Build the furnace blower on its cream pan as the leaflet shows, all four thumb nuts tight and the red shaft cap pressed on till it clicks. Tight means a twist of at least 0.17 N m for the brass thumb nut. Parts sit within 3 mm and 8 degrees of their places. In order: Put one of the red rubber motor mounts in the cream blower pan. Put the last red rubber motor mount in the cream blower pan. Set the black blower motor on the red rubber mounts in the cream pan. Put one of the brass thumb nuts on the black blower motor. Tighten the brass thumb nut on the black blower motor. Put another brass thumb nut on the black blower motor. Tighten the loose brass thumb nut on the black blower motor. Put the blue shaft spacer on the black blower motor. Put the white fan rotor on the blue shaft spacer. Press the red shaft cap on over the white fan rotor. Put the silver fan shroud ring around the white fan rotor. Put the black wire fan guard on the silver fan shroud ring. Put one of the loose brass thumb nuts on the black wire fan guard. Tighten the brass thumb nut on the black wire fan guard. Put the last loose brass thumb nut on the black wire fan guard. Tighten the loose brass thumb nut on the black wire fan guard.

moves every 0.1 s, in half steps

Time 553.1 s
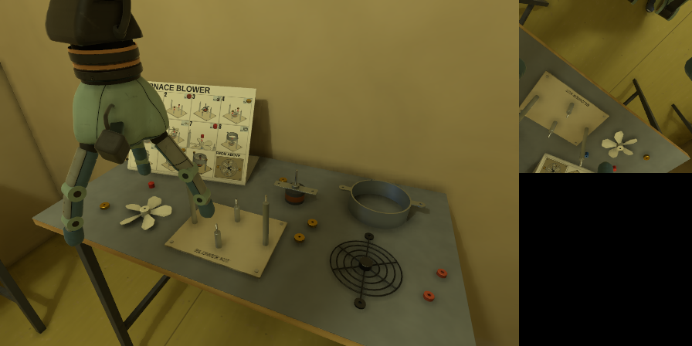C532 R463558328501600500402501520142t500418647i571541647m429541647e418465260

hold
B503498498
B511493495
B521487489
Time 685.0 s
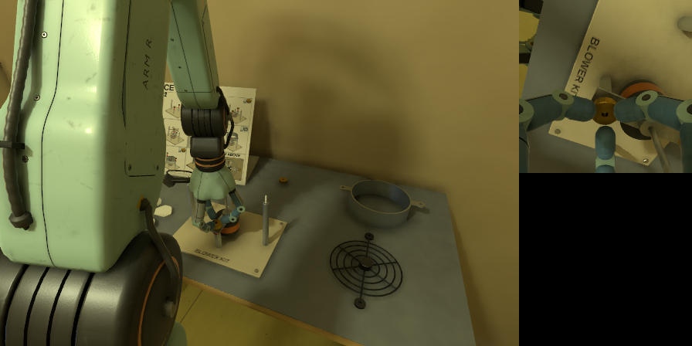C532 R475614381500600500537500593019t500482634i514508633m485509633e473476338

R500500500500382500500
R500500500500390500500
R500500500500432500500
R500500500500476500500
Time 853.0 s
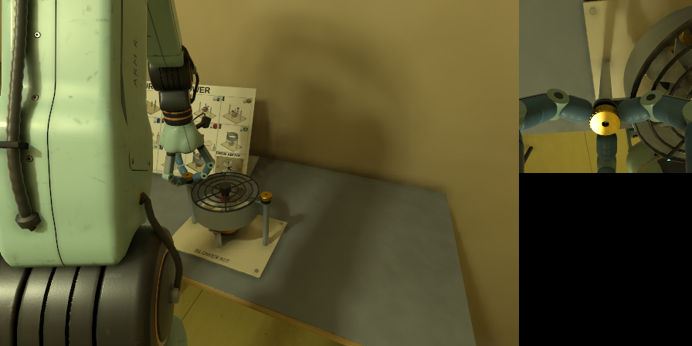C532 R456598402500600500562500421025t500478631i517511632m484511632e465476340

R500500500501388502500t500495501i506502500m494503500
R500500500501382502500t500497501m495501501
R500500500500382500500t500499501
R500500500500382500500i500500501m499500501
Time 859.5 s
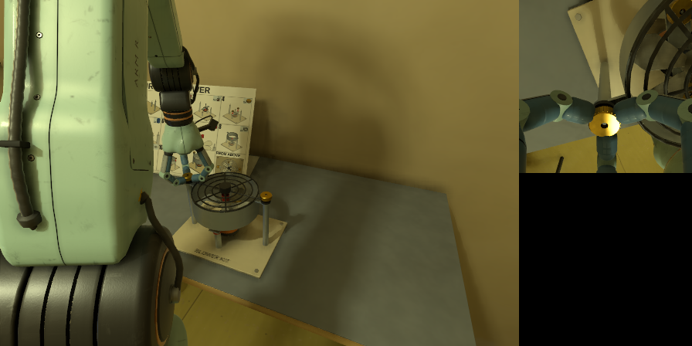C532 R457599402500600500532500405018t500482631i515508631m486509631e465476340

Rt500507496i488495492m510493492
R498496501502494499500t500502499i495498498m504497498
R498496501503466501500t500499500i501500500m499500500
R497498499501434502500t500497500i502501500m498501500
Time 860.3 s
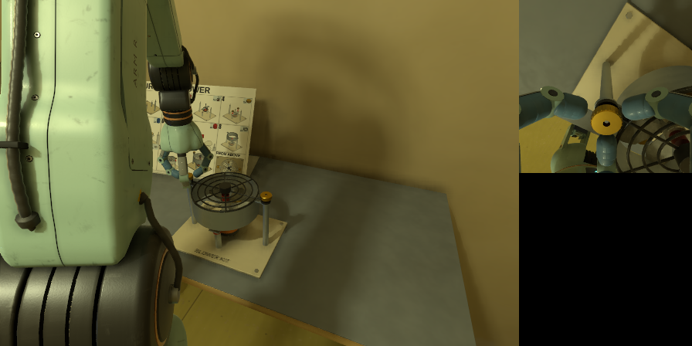C532 R456598402500600501597500475033t500475632i521512632m480513632e465476340

R500500500501380502500i501501500
R500500500501382502500m499500500
R500500500500382500500t500501500
R500500500500382500500
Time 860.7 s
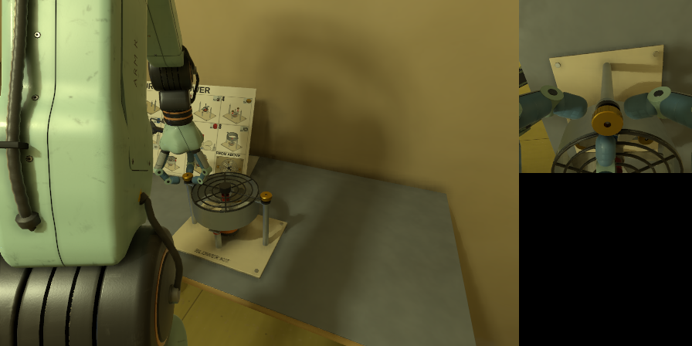C532 R456598402500600500580500561034t500475632i522513632m479512632e465476340

R500500500499382503500
R500500500499382503500
R501500502500380500500
R501500502502380499500
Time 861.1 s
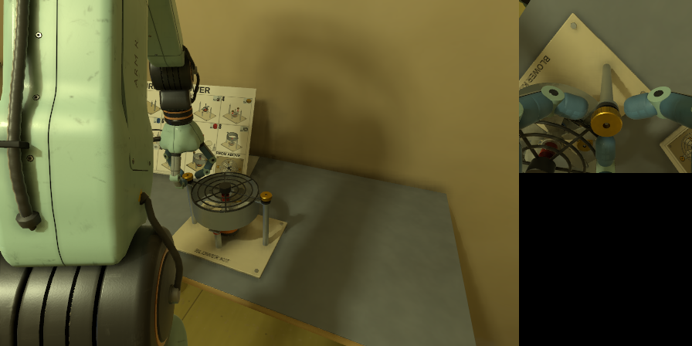C532 R456598402500600500502500600034t500475632i522513632m479512632e465476340

R500500500501380502500
R500500500501384502500
R500500500500382500500
R500500500500382500500
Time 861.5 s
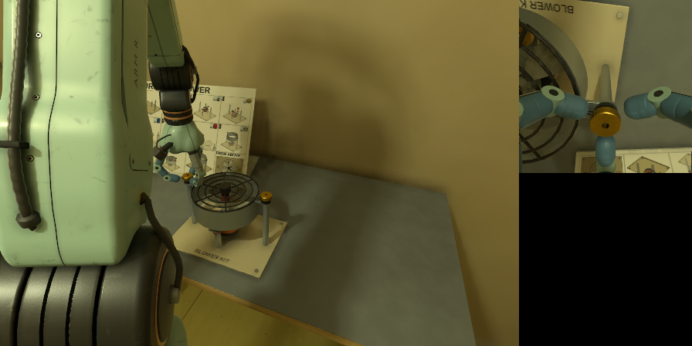C532 R456598402500600500423500564034t500475632i522513632m479512632e465476340

R500500500500382500500
R500500500501382502500
R500500500501380502500
R500500500500382500500
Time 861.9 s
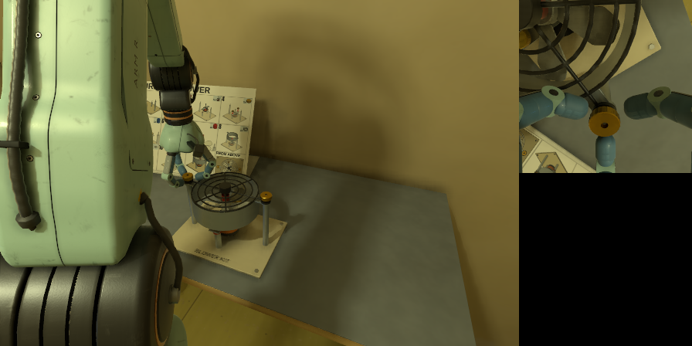C532 R456598402500600500402500480034t500475632i522513632m479512632e465476340

R500500500500382500500
R500500500501384502500
R500500500501384502500
R500500500500386500500
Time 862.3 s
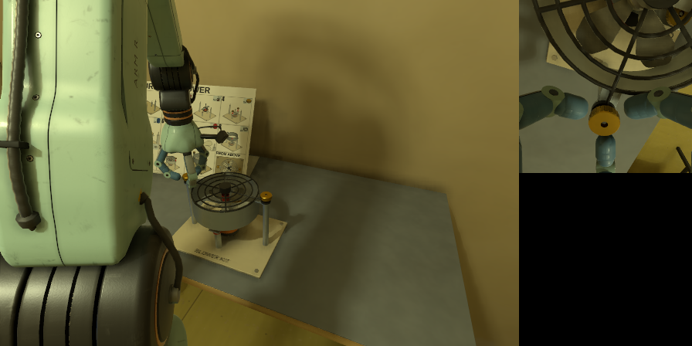C532 R456598402500600500454500411034t500475632i522513632m479512632e465476340

R500500500502398499500
R500500500501420502500
R499500498501452502500
hold
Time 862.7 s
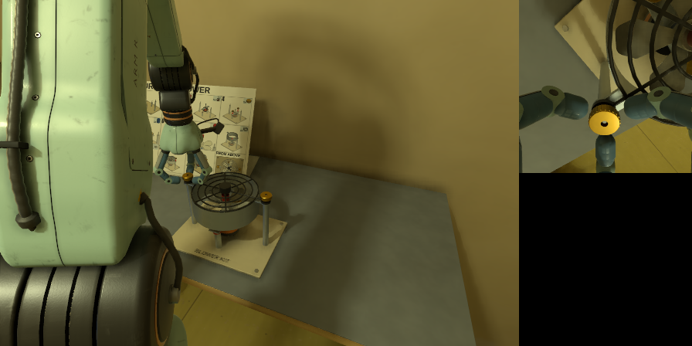C532 R456598402500600501501501400034t500475632i522513632m479512632e465476340

R500500500
hold
Rt500505500i495497500m504498500
Ri491495500
Ri496497500m504498500
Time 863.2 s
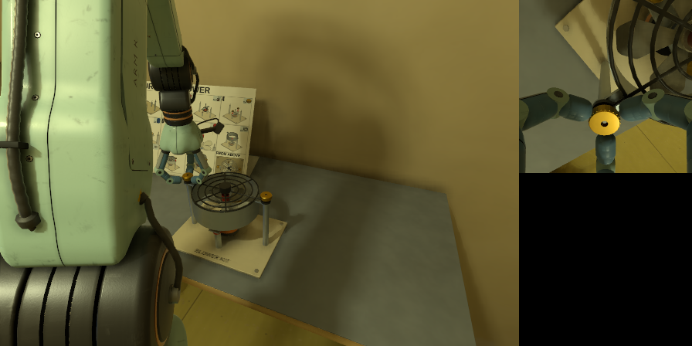C532 R456598402500600501501501400025t500479632i517510633m482511632e465476340

Rt500503500i496497500m504497500
R500500500500506500500t500498500i500499500m504497500
R500500500499534498500t500499500m500499500
R500500500499566498500t500506496i490494493m508495494
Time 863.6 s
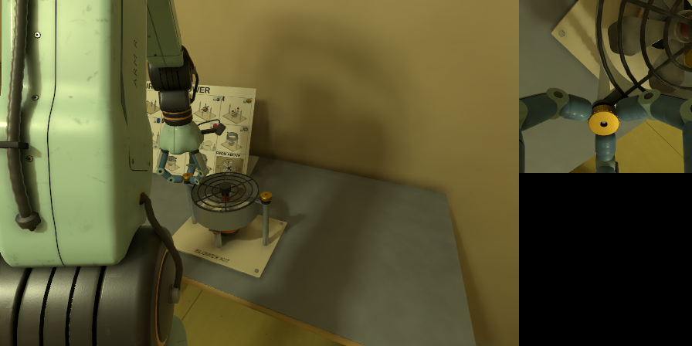C532 R456598402501600500483500402023t500479633i516509633m484509633e465476340

R498500501500592500500t500513492i482490486m516491487
R500500500500608500500t500517488i477488480m521488481
R500498500499616498500t500515490i479489482m519489484
R500498500499618498500t500514491i481490484m518489485
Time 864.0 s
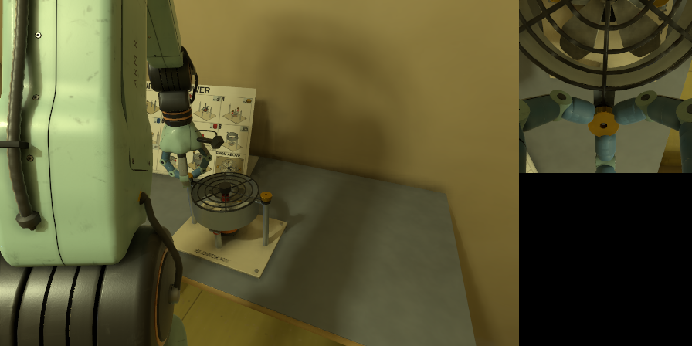C532 R456599402501600500416501445018t500482631i514508631m486508631e465476340

R500498500500618500500t500513492i482490486m517490487
R500498500500618500500t500512492i483490486
R500498500500620500500t500512493i484491487m516491488
R502498499499620498500t500511493i484491488m515492489
